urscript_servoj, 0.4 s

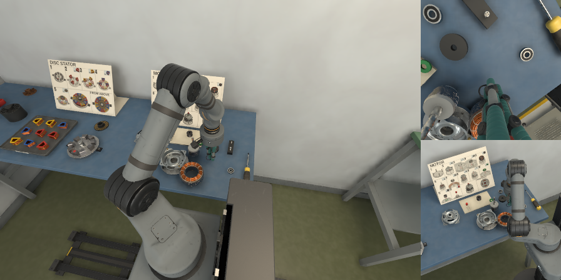R joints 34 79 43 106 -9 35 -31, 42 -433 69, -1 -1 -100, -100 1 1, 5. Torso joints 855. Base. Camera -47 93 815, 12 -64 -76, -98 -18 0
servoj([0.6004, 1.3710, 0.7581, 1.8516, -0.1632, 0.6045, -0.5375])
rq_move(245)
set_torso([0.855])
set_base([0.000, 0.000, 0.0000])

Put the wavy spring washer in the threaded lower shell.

servoj([0.4004, 1.3018, 0.6440, 1.9286, -0.1769, 0.6552, -0.2969])
rq_move(255)
